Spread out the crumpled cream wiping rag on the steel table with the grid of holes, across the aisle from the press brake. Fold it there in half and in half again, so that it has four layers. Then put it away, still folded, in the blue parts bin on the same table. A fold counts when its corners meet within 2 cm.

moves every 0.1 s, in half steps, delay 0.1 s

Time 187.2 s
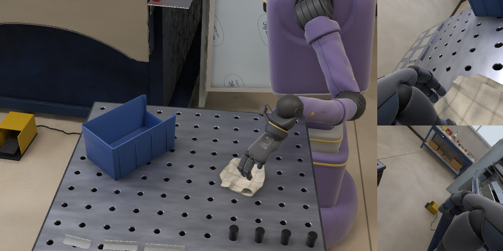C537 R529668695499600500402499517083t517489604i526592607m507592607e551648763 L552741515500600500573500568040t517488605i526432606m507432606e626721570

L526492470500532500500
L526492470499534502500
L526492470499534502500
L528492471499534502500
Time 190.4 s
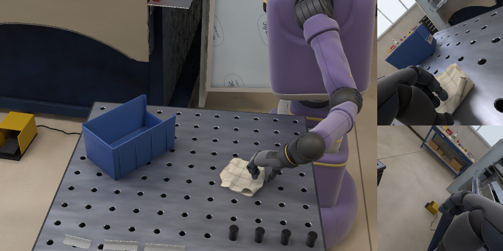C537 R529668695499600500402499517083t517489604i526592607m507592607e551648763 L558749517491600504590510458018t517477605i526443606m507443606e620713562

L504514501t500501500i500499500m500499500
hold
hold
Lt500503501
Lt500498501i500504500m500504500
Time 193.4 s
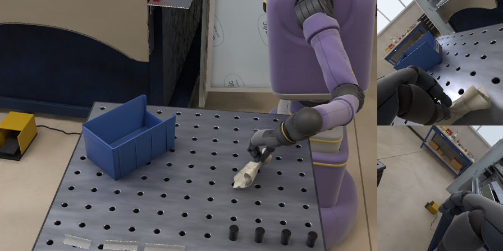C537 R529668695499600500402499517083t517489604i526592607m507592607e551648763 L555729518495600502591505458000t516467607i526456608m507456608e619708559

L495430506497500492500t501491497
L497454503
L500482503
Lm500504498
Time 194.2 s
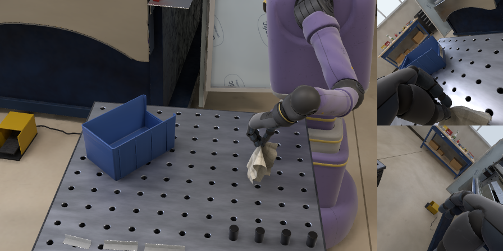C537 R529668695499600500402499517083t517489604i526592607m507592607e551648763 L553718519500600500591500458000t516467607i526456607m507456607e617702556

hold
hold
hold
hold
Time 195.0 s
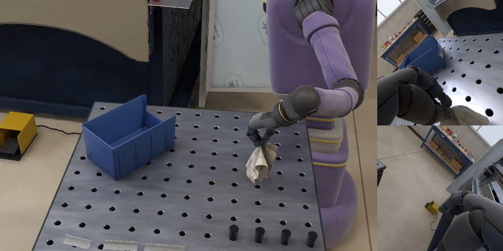C537 R529668695499600500402499517083t517489604i526592607m507592607e551648763 L553718519500600500591500458000t516467607i526456607m507456607e617702556

hold
hold
hold
hold
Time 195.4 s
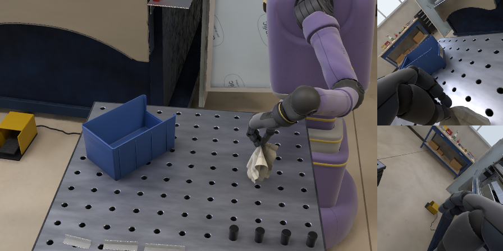C537 R529668695499600500402499517083t517489604i526592607m507592607e551648763 L553718519500600500591500458000t516467607i526456607m507456607e617702556

hold
hold
hold
hold
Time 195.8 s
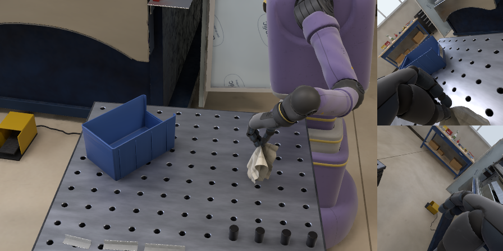C537 R529668695499600500402499517083t517489604i526592607m507592607e551648763 L553718519500600500591500458000t516467607i526456607m507456607e617702556

hold
hold
hold
hold
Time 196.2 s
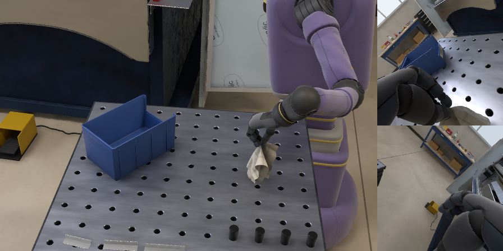C537 R529668695499600500402499517083t517489604i526592607m507592607e551648763 L553718519500600500591500458000t516467607i526456607m507456607e617702556

hold
hold
hold
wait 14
L514496499500486500500
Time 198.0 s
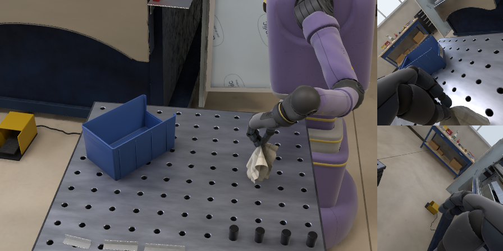C537 R529668695499600500402499517083t517489604i526592607m507592607e551648763 L553718519500600500591500458000t516467607i526456607m507456607e617702556

L525498498500472500500e531514514
L528498498500466500500e536514516
L528496498500466500500
L528496498500466500500
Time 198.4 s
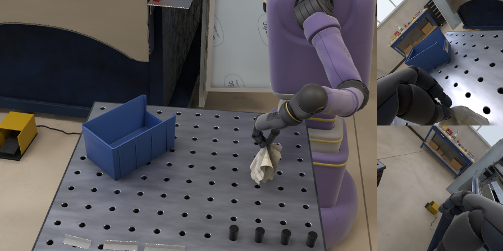C537 R530668695499600500402499517083t517489604i526592607m507592607e551648763 L557718519500600500597500474000t516467607i526456607m507456607e622704558

L528498498500466500500
L528498498500466500500
L525500498501466498500
L510506501498472493500
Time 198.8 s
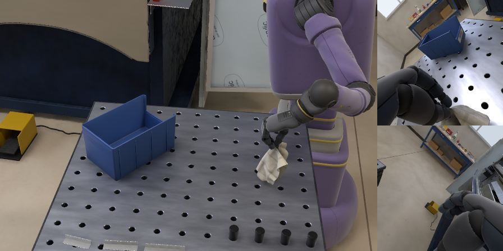C537 R529668695499600500402499517083t517489604i526592607m507592607e551648763 L563718518500600499600500500000t516467607i526456607m507456607e629708562

L493514505496480486500
L474522509493490478500
L457528513491498471500
L446524516492500466500
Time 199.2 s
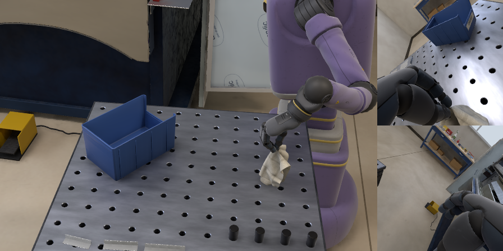C537 R529668695499600500402499517083t517489604i526592607m507592607e551648763 L562721518510599497598490516000t516467607i526456607m507456607e630708563

L443518516492500466500
L442516518491500468500
L442518518492500469500
L446524516495500482500
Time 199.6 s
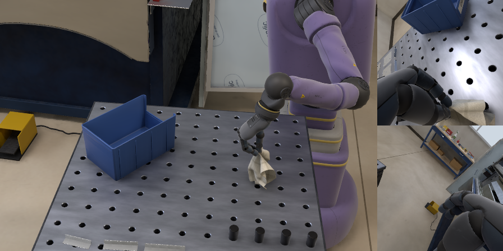C537 R529668695499600500401499517083t517489604i526592607m507592607e551648763 L550727521535593491593467517000t516467607i526456607m507456607e619700555

L450530515498500496500
L453536514
L453538514
L453542514
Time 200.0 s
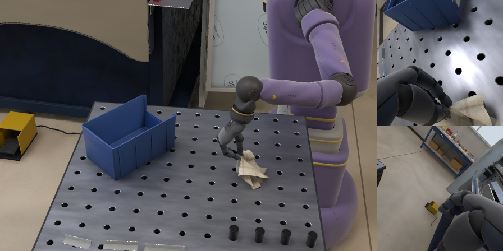C537 R529668695499600500402499517083t517489604i526592607m507592607e551648763 L538734524543590490590460518000t516467606i526456607m507456607e609695552

L454542513500500500500
L458540511500498500500
L460536512e457472494
L460530512
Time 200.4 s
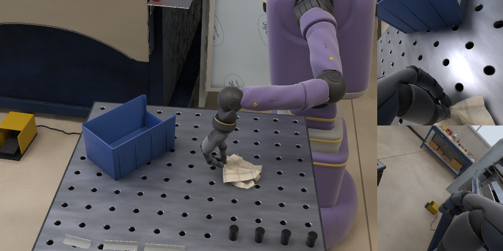C537 R529668695499600500402499517083t517489604i526592607m507592607e551648763 L527744527543590490589459518000t516467607i526456607m507456607e601692551

L465522509
L481508507
L497500503
hold
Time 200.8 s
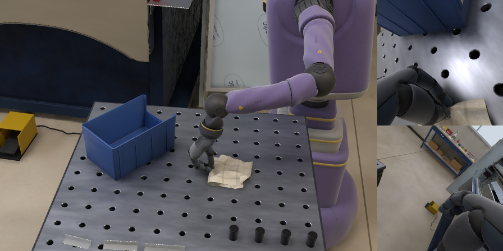C537 R529668695499600500402499517083t517489604i526592607m507592607e551648763 L520750528543590490589459518000t516467607i526456607m507456607e593686550

hold
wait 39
Lt501494498i500502498m500501499
Lt501503499i500493499m500492500
Lt501512499i500485499m500486499
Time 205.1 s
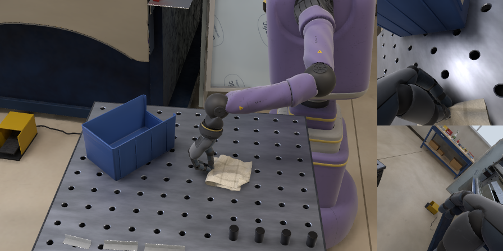C537 R529668695499600500402499517083t517489604i526592607m507592607e551648763 L520750528542590490590460518000t516467606i526456607m507456607e593687550

Lt500514500i500484500m500489499
Lm500490500
Lm500495500
hold
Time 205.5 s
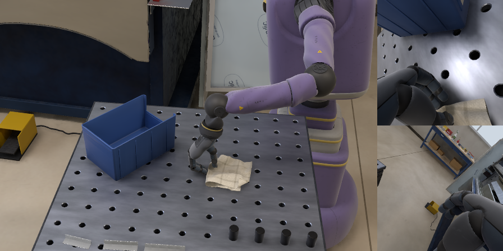C537 R529668695499600500402499517083t517489604i526592607m507592607e551648763 L520750528542590490590460518021t517479606i526442606m507442606e593687550

Li500496500
Li500496500
hold
Li500496501
Li500496501
hold
Li500495501
L503478503
L503452503
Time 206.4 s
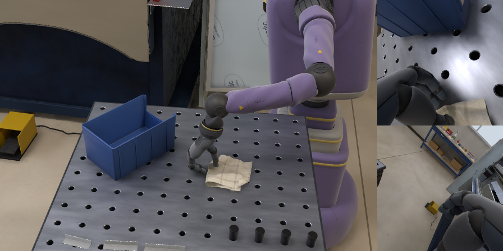C537 R529668695499600500402499517083t517489604i526592607m507592607e551648763 L520749528542590490590460518026t516481606i526440606m507440606e593687550

L523444499502494504500i500499500
L553452494502484510500i500501500
L584462486504474511500
L599468481502470513500e588550519
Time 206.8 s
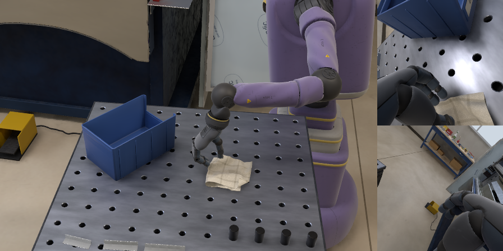C537 R529668695499600500401499517083t517489604i526592607m507592607e551648763 L525740528539592493590463523028t516481606i526438607m507438607e601692551

L605472481502470513500e589544526
L608470480504468514500e584540532
L608470480505468515500e579532535
L606472479504470514500
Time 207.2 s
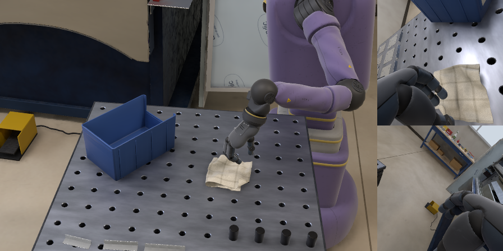C537 R529668695499600500402499517083t517489604i526592607m507592607e551648763 L547733524529595503586472543027t516481606i526439607m507439607e620703557

L605472481504470514500
L605472481505470512500
L574480488503478508500
L532490497
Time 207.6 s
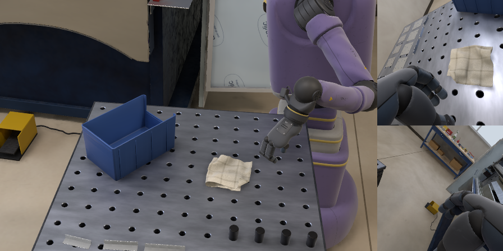C537 R529668695499600500401499517083t517489604i526592607m507592607e551648763 L570728519517598512576479562027t516481606i526439607m507439607e636709566

hold
L499498502500500500500
Lt500496500i500503500m500503500
L493500502499510502500t500494500i500505500m500505500
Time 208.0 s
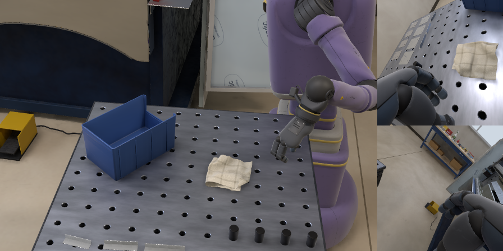C537 R529668695499600500402499517083t517489604i526592607m507592607e551648763 L573727519515598513573480565027t516481606i526439607m507439607e638710568

L482504503500524503500t500494500i500505500m500505500
L475508502500532503500t500494500i500505500m500505500
L472508502499534504500t500495500i500505500m500505500
L473508503499534504500t500496499i500502499m500501499
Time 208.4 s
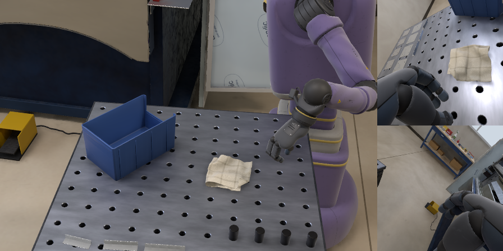C537 R529668695499600500401499517083t517489604i526592607m507592607e551648763 L570728519516598511583481553015t517475606i526444607m507444607e636710566

L473506503499534504500i500502500m500502500
L473506503500534506500t500497499i500502500m500501500
L473508503500534506500t501495499i500504499m500502500
L475508502499534504500
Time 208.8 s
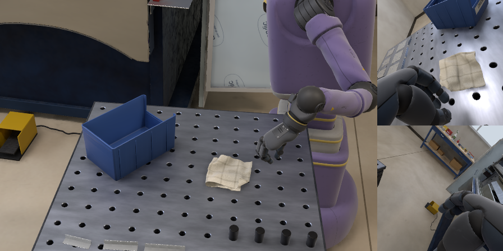C537 R529668695499600500402499517083t517489604i526592607m507592607e551648763 L563731519515599507594484530008t517470605i526447606m507447606e632709564

L476508503500534503500t500502500i500501500
L473506503500532503500i500500501
L473506503499532504500t499504501
L475508502499534504500t500502501
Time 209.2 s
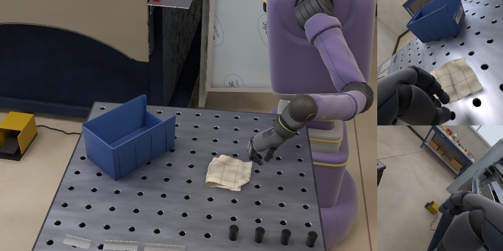C537 R529668695499600500402499517083t517489604i526592607m507592607e551648763 L557733519514599504599486505005t517469605i526449606m507449606e626708561

L475508502499534504500
L473506503499532504500
L476506503499532504500
L476508503500534503500
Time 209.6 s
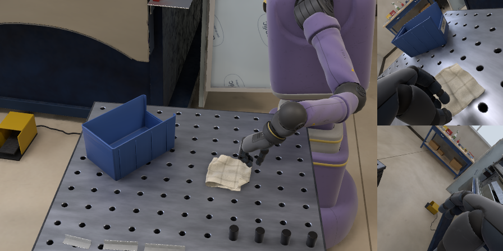C537 R529668695499600500402499517083t517489604i526592607m507592607e551648763 L551736519512599500597489479007t517471606i526449607m507449607e620706558

L475508502500534503500
L475506502500534506500
L473506503500532506500
L473508503499532504500
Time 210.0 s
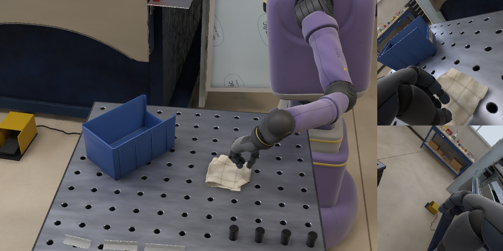C537 R529668695499600500402499517083t517489604i526592607m507592607e551648763 L544739519509600498589491454007t517471606i526449607m507449607e611704556

L475508502499534504500
L477512501500530503500
L482518503500526503500
L490530502499516502500e476490497
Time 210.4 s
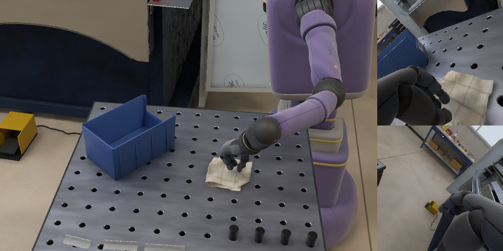C537 R529668695499600500402499517083t517489604i526592607m507592607e551648763 L538742519506600497575494434007t517471606i526449607m507449607e602700553

L497540500
L503540500499500502500
L502530501
L503516503
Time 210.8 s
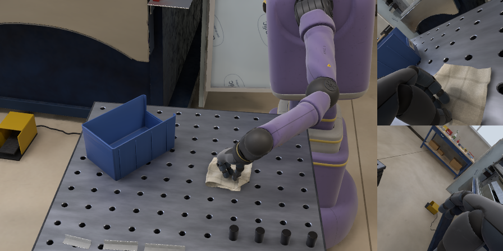C537 R529668695499600500402499517083t517489604i526592607m507592607e551648763 L536750519505600496570494429007t517471606i526449607m507449607e599700553

L503506503
Li500498501
Lm500498501
Lt500502500i500495501m500495501
